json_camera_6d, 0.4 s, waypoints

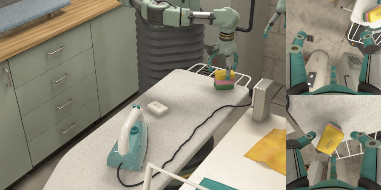R 347 -104 1763, 4 85 52, -8 -52 85, 100, tips 0 -58 146, 50 29 147, -50 29 147. L 573 -251 1668, 4 85 52, -99 12 -12, 142, tips 0 82 147, 71 -41 147, -71 -41 147. Camera 1799, -4 -85 -52
{"right": {"position": [0.347, -0.104, 1.763], "rotation": [-0.996, 0.075, -0.050, -0.082, -0.516, 0.852], "gripper": 0.100, "thumb": [0.000, -0.058, 0.146], "index": [0.050, 0.029, 0.147], "middle": [-0.050, 0.029, 0.147]}, "left": {"position": [0.573, -0.251, 1.668], "rotation": [0.167, 0.509, -0.845, -0.985, 0.120, -0.123], "gripper": 0.142, "thumb": [0.000, 0.082, 0.147], "index": [0.071, -0.041, 0.147], "middle": [-0.071, -0.041, 0.147]}}

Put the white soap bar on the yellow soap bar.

{"right": {"position": [0.289, -0.114, 1.716], "rotation": [-0.995, -0.016, 0.095, 0.090, -0.522, 0.848], "gripper": 0.100, "thumb": [0.000, -0.058, 0.146], "index": [0.050, 0.029, 0.146], "middle": [-0.051, 0.029, 0.147]}, "left": {"position": [0.573, -0.251, 1.668], "rotation": [0.167, 0.508, -0.845, -0.985, 0.120, -0.123], "gripper": 0.142, "thumb": [0.000, 0.082, 0.147], "index": [0.071, -0.041, 0.147], "middle": [-0.071, -0.041, 0.147]}}
